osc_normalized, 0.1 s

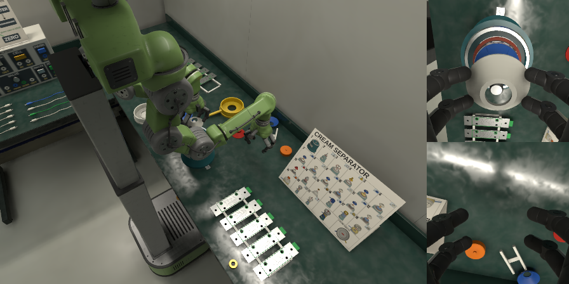R 457 -216 942, 0 0 -100, -26 96 0, 64, tips 19 -40 141, 18 40 141, -18 39 141, -18 -40 141. L 255 2 1023, 0 0 -100, 100 5 0, 56, tips 19 36 137, 18 -36 137, -18 -36 136, -18 36 137. Base. Camera -136 -773 1919, 34 54 -77, 83 -55 -2

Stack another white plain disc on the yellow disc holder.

[0.000, 0.000, 0.000, 0.000, 0.000, 0.000, -0.01, 0.000, 0.000, 0.000, 0.000, 0.000, 0.000, 0.000, 0.000, 0.000, 0.000, 0.000, 0.000, -0.006, -0.002, -0.040, 0.000, 0.000, 0.000, 0.35, 0.000, 0.000, 0.000, 0.000, 0.000, 0.000, 0.000, 0.000, 0.000, 0.000, 0.000, 0.000, 0.000, 0.000, 0.000]
